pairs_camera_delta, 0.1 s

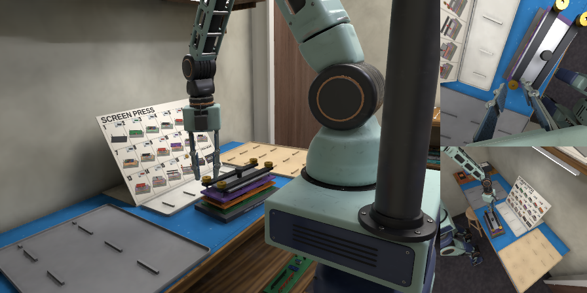R -38 69 886, 5 96 28, 100 -4 -5, 37. Base. Camera 430, -5 -96 -28

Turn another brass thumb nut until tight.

position x=+0 y=+5 z=+1 rotation rx=-0.9 ry=-16.8 rz=-4.8 grip=-37 | base forward=+0 left=+0 turn_left=+0.0
